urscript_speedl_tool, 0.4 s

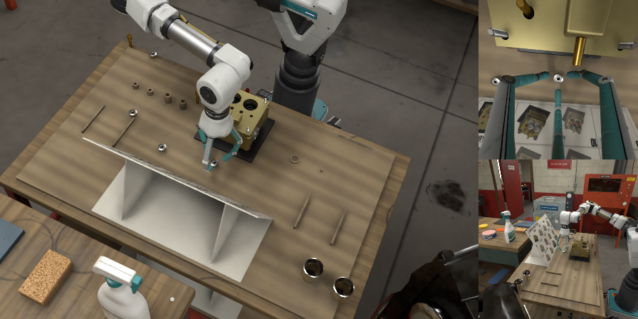R 13 1207 816, 0 100 0, 63 0 -77, 41, tips 0 -27 200, 24 13 199, -23 13 199. Base. Camera 1250, 5 83 56, 100 -7 0

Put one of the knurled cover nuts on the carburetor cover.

speedl(in_tool([0.001, 0.001, 0.015, 0.00, 0.01, 0.01]), a=5)
rq_move(196)
set_thumb([0.000, 0.004, 0.001])
set_index([-0.003, -0.001, 0.000])
set_middle([0.003, -0.001, 0.000])
set_base([0.000, 0.000, 0.000])
